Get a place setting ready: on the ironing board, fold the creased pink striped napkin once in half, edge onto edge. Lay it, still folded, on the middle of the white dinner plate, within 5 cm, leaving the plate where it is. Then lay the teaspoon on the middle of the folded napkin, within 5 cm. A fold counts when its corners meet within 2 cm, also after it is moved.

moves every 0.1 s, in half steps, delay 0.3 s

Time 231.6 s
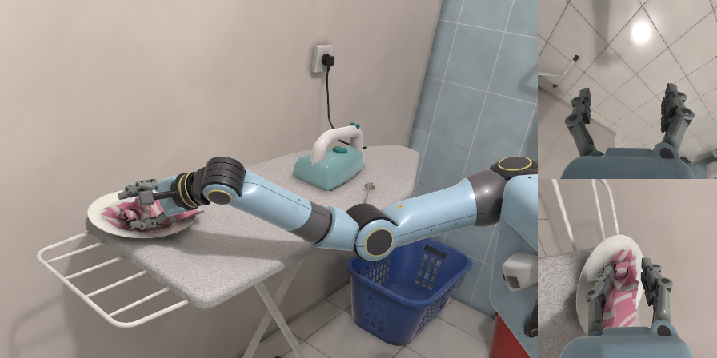C522 R447623484424553538462417541046e563618482 L542708379500600500508500400104e618674384

hold
hold
hold
hold
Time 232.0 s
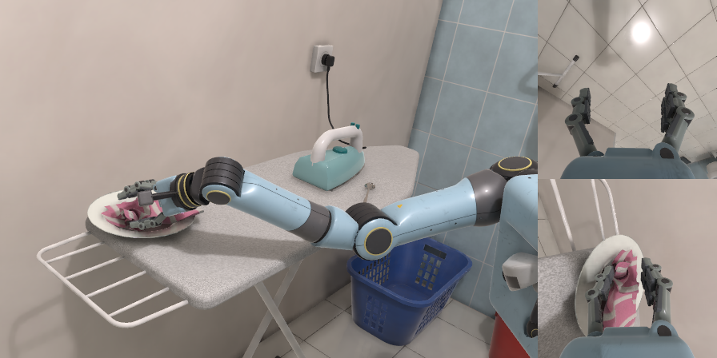C522 R447623484424553537462417541046e563618482 L542708379500600500508500400104e618674384

R499496496
R495492491
R492490488
R494492490
hold
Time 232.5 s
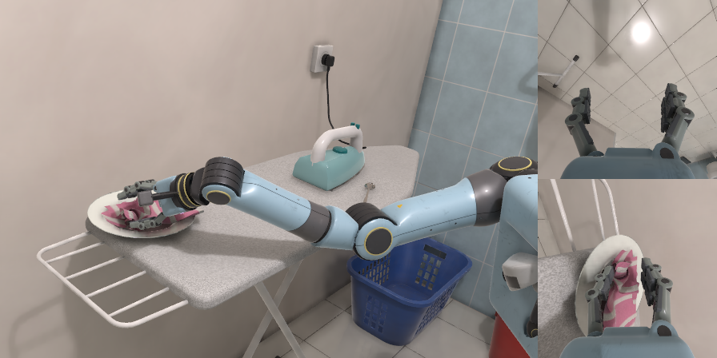C522 R446623483424553537462417541046e563617481 L542708379500600500508500400104e618674384

hold
hold
R496502501
R490504501
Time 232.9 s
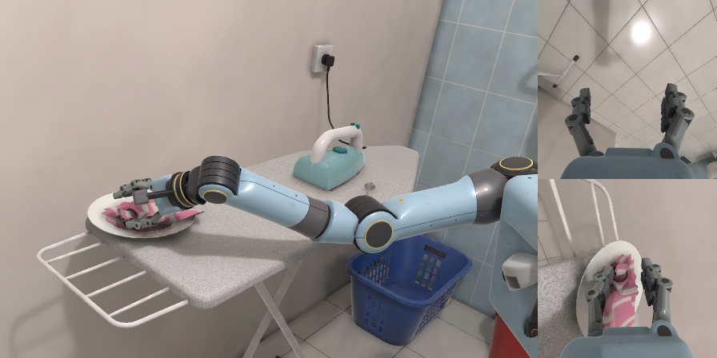C522 R445622481424553537462417541046e562614481 L542708379500600500508500400104e618674384

R485504505
R487502506
R493502504
hold
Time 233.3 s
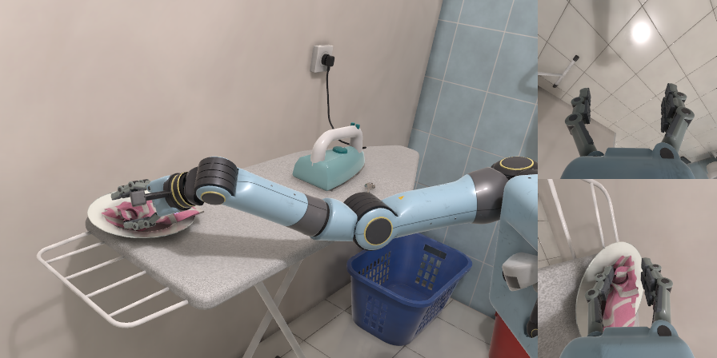C522 R443623482424553538462417541046e561611482 L542708379500600500508500400104e618674384

hold
hold
hold
R501500502500500500491
R500500503500500500481
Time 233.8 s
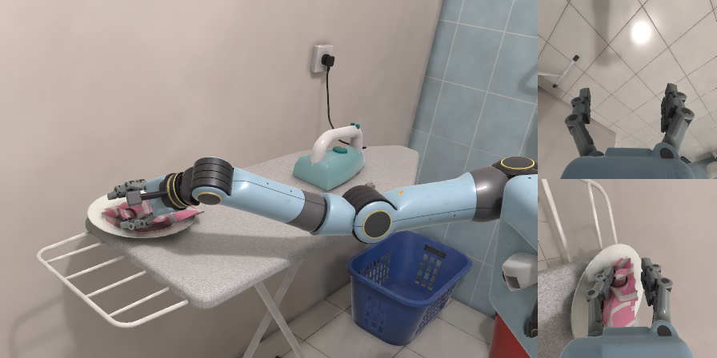C522 R443623482424553537462417541046e561609482 L542708379500600500508500400104e618674384

R501500504
R501498504
hold
hold
R501500502500500500490
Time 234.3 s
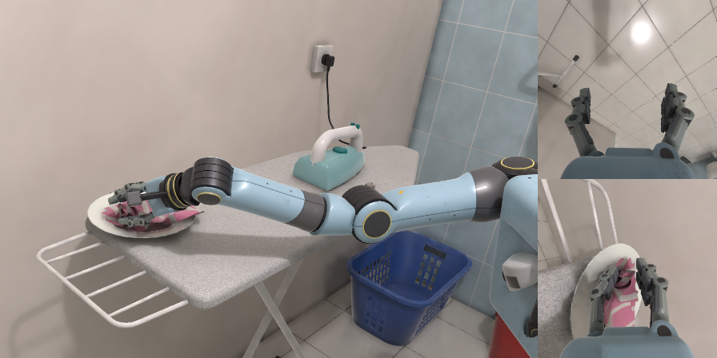C522 R443624483424553537462417541027e561610482 L542708379500600500508500400104e618674384

hold
hold
R500498500
hold
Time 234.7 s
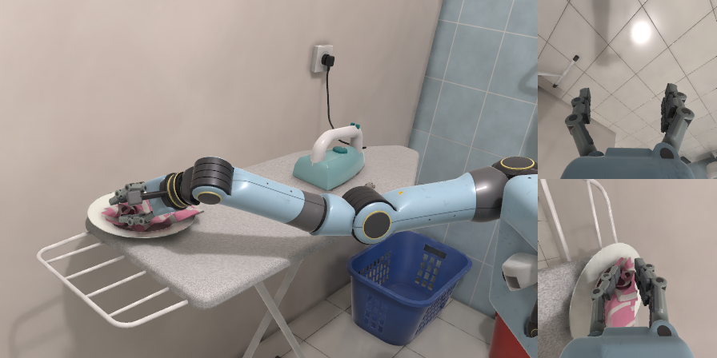C522 R443624483424553537462417541017e561610483 L542708379500600500508500400104e618674384

hold
hold
hold
hold
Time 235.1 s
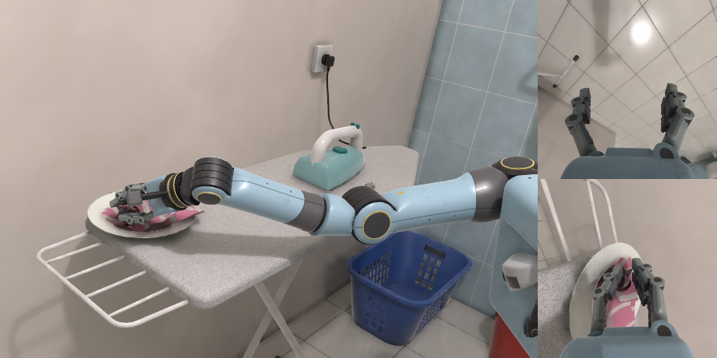C522 R442624483424553537462417541017e561610483 L542708379500600500508500400104e618674384

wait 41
R500498500500500500492
hold
hold
R503498500500500500497
hold
hold
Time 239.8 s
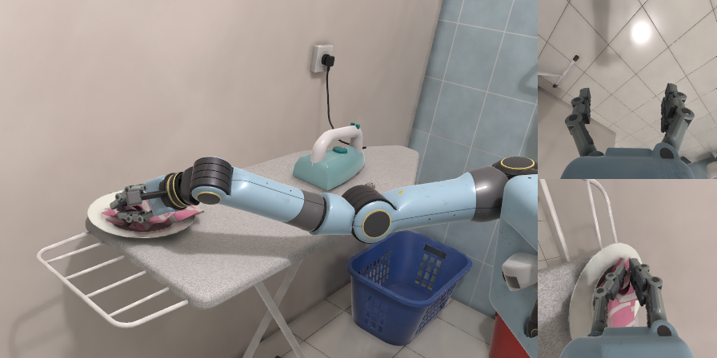C522 R442624483424553537462417541008e561609483 L542708379500600500508500400104e618674384

R500500500
hold
R500498500498500501490
hold
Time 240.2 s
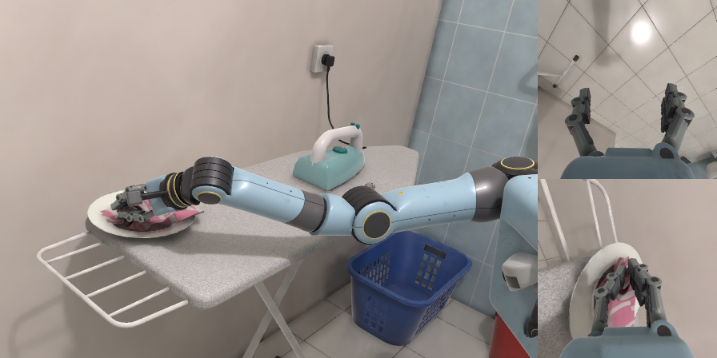C522 R442624483424553537462417541004e561610483 L542708379500600500508500400104e618674384

R501500502500500500500
hold
hold
R502498499
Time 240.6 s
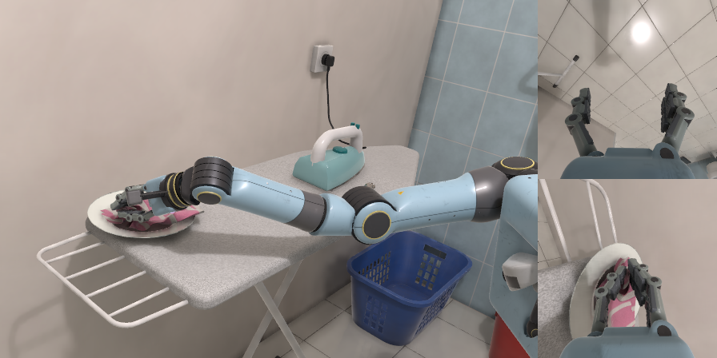C522 R442624483424553537462417542003e561610483 L542708379500600500508500400104e618674384

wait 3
R506496492498498501500
R511492482498496501500
R515492474498496501500
R510492472498496501500
R509492474498494501500
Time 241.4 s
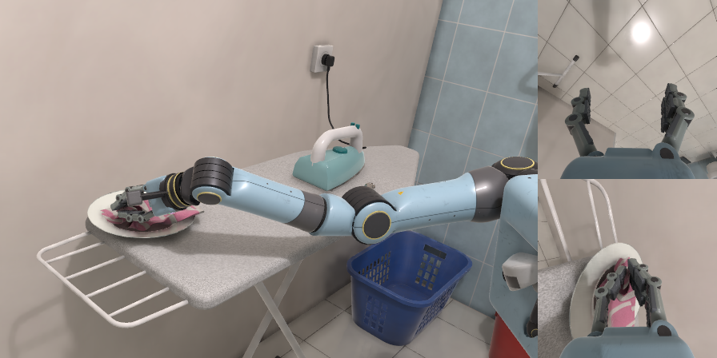C522 R443623482424553536462417542003e561612482 L542708379500600500508500400104e618674384

R506494473498494501500
R504498470498494501500
R498500470497492503500
R494500471496490501500
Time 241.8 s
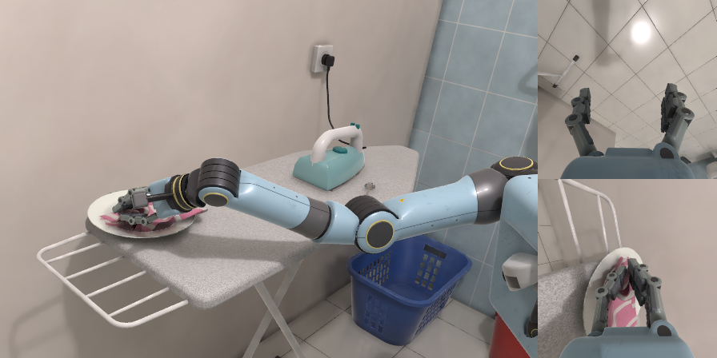C522 R445622477422553533461417541003e563614479 L542708379500600500508500400104e618674384

R493500474496490501500
R492500472496492501500
R493502474496492501500
R496500483
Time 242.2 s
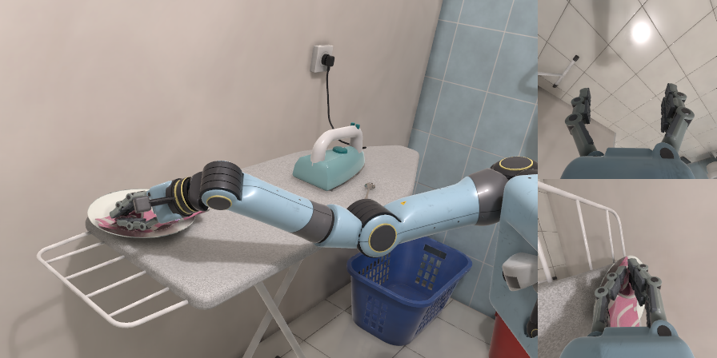C522 R444622470419553527460418540003e563614478 L542708379500600500508500400104e618674384

hold
hold
R500498500
hold
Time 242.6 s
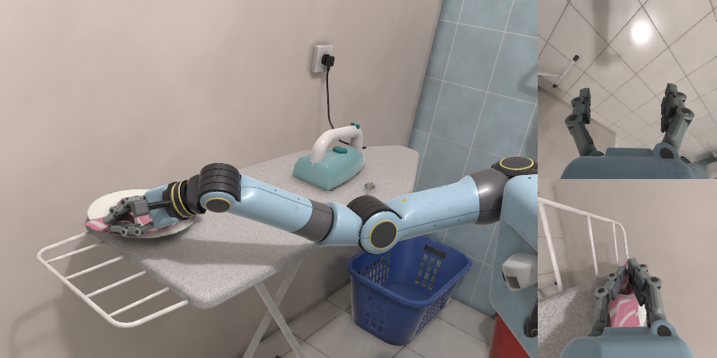C522 R443622466418553523459418541003e563612478 L542708379500600500508500400104e618674384

hold
R497500508500498500500
R492500515
R490498519500496500500
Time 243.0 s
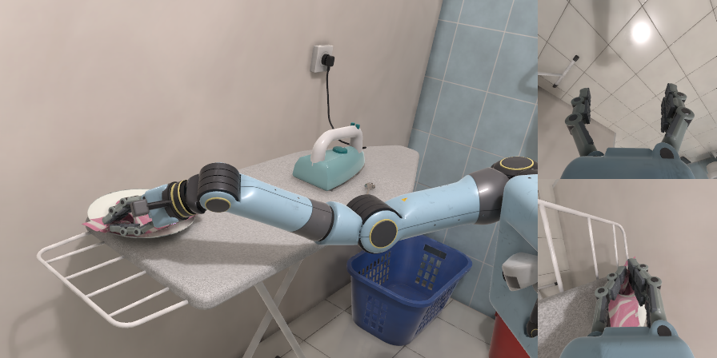C522 R443622466418553523459418541003e563612478 L542708379500600500508500400104e618674384

R489498518500496500500
R492500518500496500500
R490500519503496500500
R493502519503496500500
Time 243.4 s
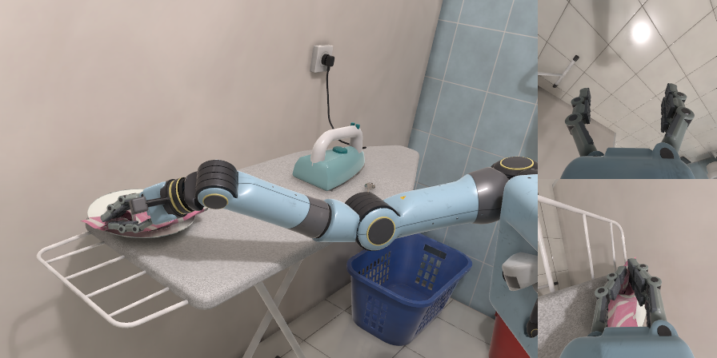C522 R441623470418553521458418539003e562611480 L542708379500600500508500400104e618674384

R494504521503494500500
R496506520502494499500
R496506520504496499500
hold
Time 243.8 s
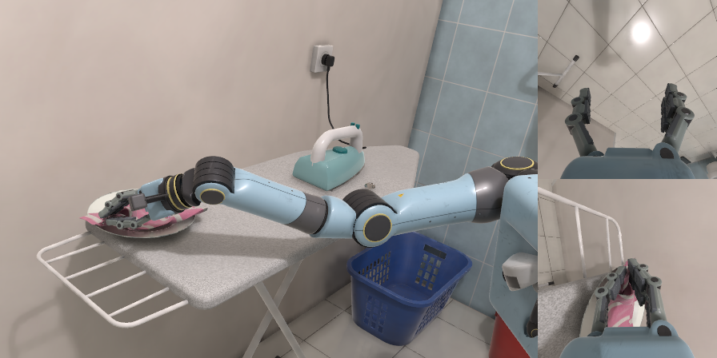C522 R439623473417552520457418537003e561612483 L542708379500600500508501400104e618674384

hold
hold
R501494502500500500511
R498490504499500498523
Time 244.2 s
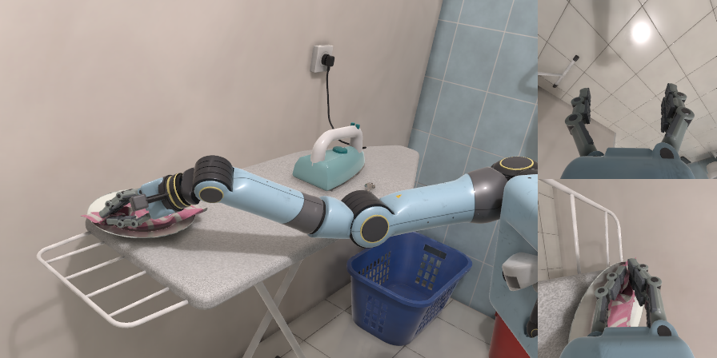C522 R439624476417552519456417534003e561613484 L542708379500600500508500400104e618674384

R498486504
R503486503500500500517
R511488501
R520486499500500500507
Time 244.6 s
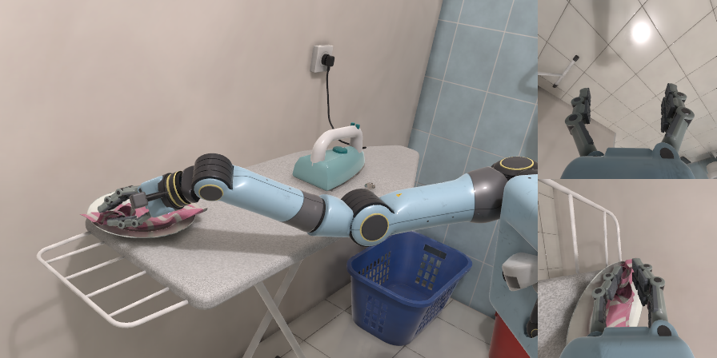C522 R438622476417553519455418535029e560611485 L542708379500600500508500400104e618674384

R527484495
R530474495500500500507
R526464496
R520454499500500500509
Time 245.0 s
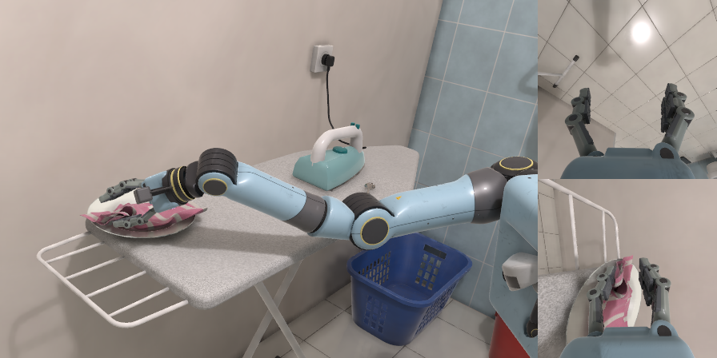C522 R442620476417553519455418535040e562616484 L542708379500600500508500400104e618674384

R518454506495502497500
R519462513491504492512
R521478524483508483500
R522488529476510478514
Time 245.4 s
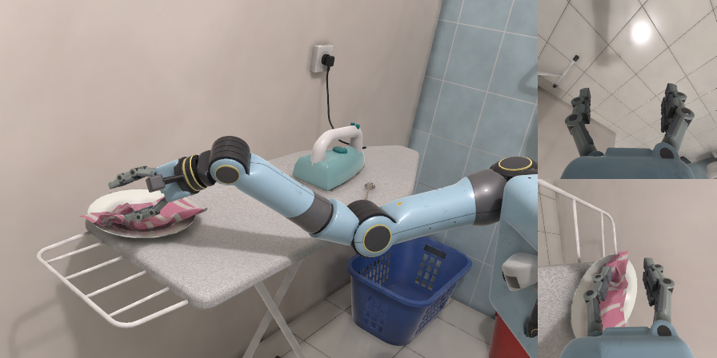C522 R446612476418554518455418536054e562616483 L542708379500600500508501400104e618674384

R523494533473512475500
R525496534473512475514
R523496536472512474500
R523498536472512474515
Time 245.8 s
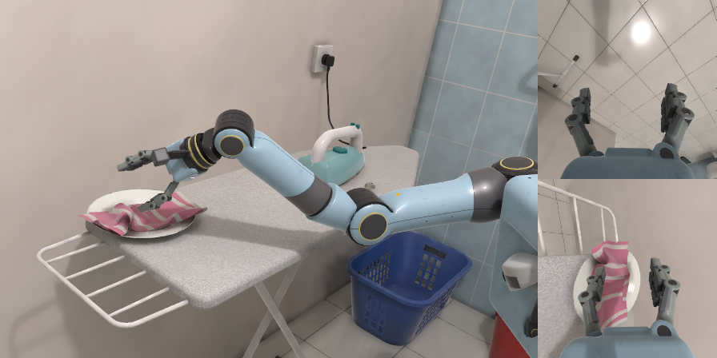C522 R450609481426566515448431550074e560610487 L542708379500600500508501400104e618674384

R524496534472510474500
R526496533473510475514
R525494534473512475500
R523496530475510477500
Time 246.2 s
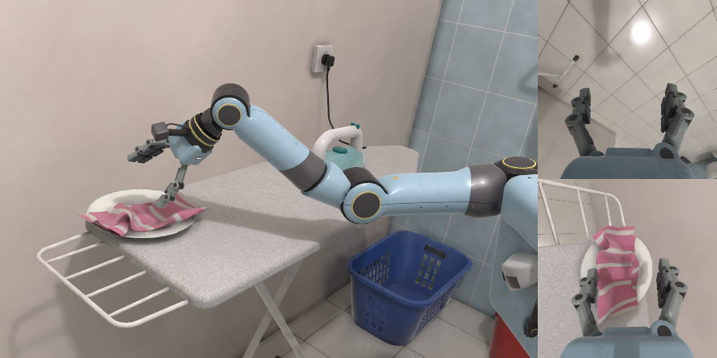C522 R455609488442582505441455567097e557602494 L542708379500600501508501400104e618674384

R517496520484506485500
R508498509
hold
hold
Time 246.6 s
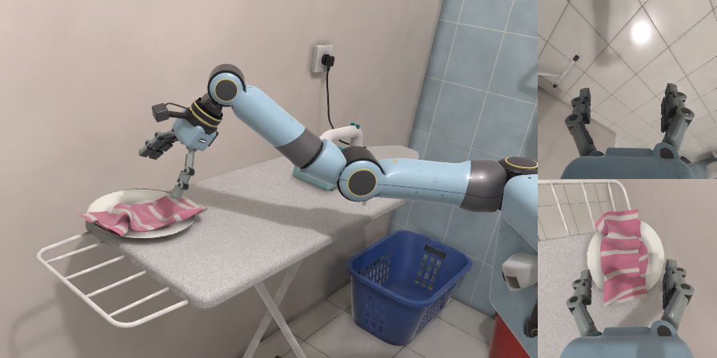C522 R459608494453588496441472576104e556595501 L542708379500600500508500400104e618674384

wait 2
R499510508502500499474
R499520520503498497460
R498528528504496499460
R498526528504496499460
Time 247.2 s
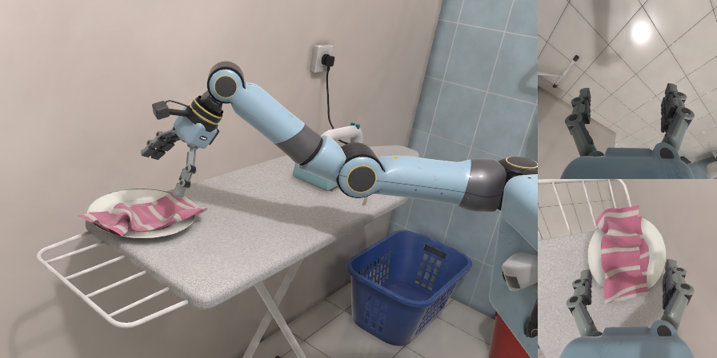C522 R459608494453588496441472576104e556594501 L542708379500600500508500400104e618674384

R498524525504498499460
R498524525503498497460
R500526527503498497460
R500526527504496499461
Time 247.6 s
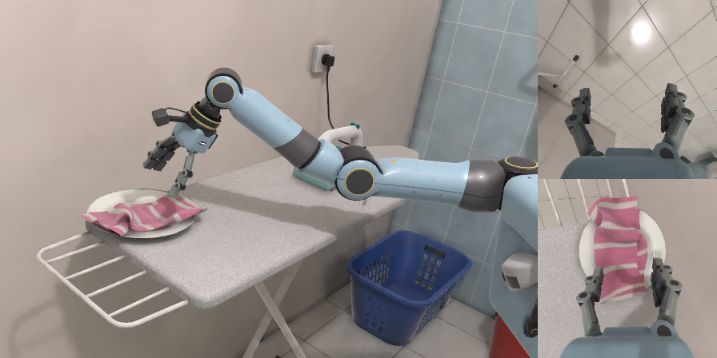C522 R458614499455589497439471573061e556597504 L542708379500600500508500400104e618674384

R498526523504496499500
R500526518
R502526514502500499500
R504526510
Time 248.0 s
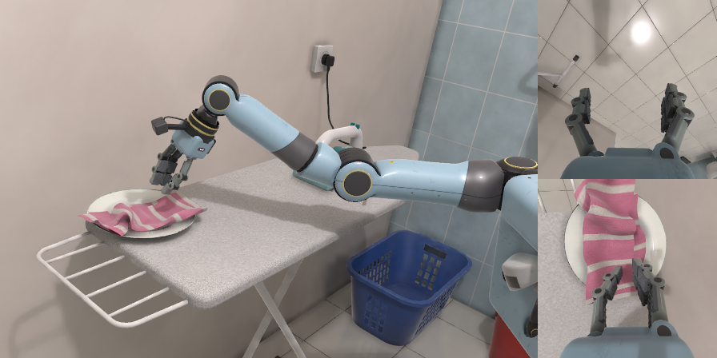C522 R458619504456590499437470571003e556600506 L542708379500600500508500400104e618674384

R502526506
R503524503
R501516502
hold
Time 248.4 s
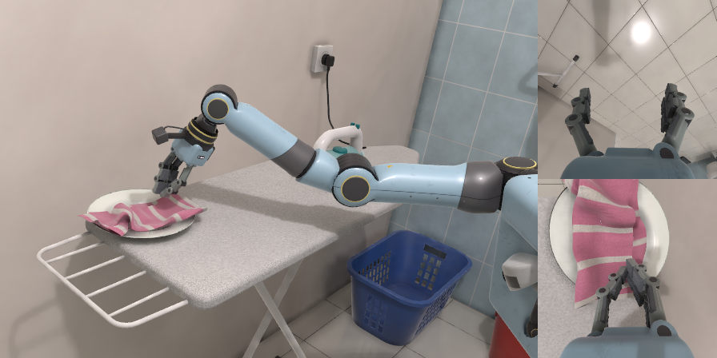C522 R458625507456590499436470571000e556604508 L542708379500600500508500400104e618674384

hold
hold
hold
hold
